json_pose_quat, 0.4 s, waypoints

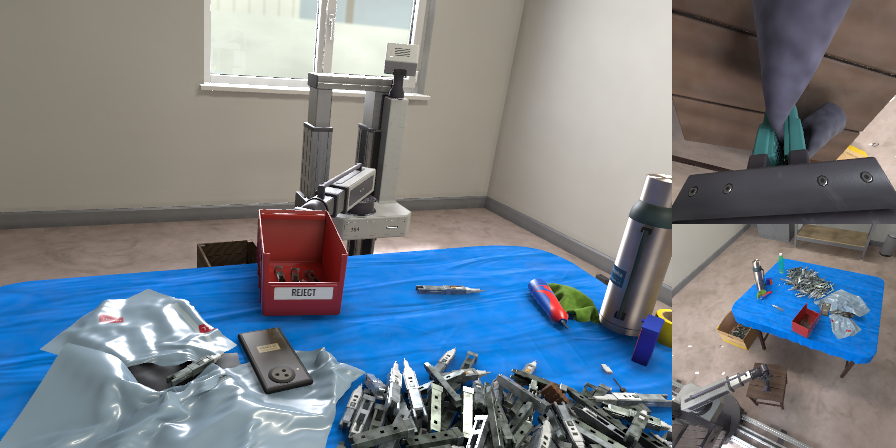R 424 -346 519, 0 0 -100, -63 77 0, 5. Base. Camera 1788 -817 1223, -86 37 -34, 36 93 9
{"arm": {"position": [0.424, -0.346, 0.519], "rotation": [0.001, 0.336, -0.942, 0.000], "gripper": 0.005}, "base": [0.000, 0.000, 0.000]}

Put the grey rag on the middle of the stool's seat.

{"arm": {"position": [0.424, -0.346, 0.474], "rotation": [0.000, 0.336, -0.942, -0.003], "gripper": 0.000}}
